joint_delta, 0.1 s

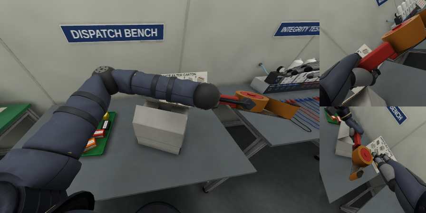R joints 127 61 -104 70 128 -88 -45, 535 -385 1230, 0 0 -100, 50 86 0, 30, tips 58 103 74, 26 143 97, 5 153 102, -17 144 98, -39 121 88. L joints 98 13 -89 108 43 -80 92, 539 -98 1092, 28 -19 -94, -94 15 -31, 0, tips 36 -62 103, 20 -35 73, 6 -34 71, -9 -30 67, -21 -29 64. Torso joints 695. Base. Head 16 42. Camera 131 22 1413, 72 21 -67, 28 -96 0

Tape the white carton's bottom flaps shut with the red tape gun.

R502501500505499501503499t498501500i500500500m500500500r500500500l499502497 L520560498549478532445500t499497498i501491478m499489484r497490482l498489481 B500500500 E499500
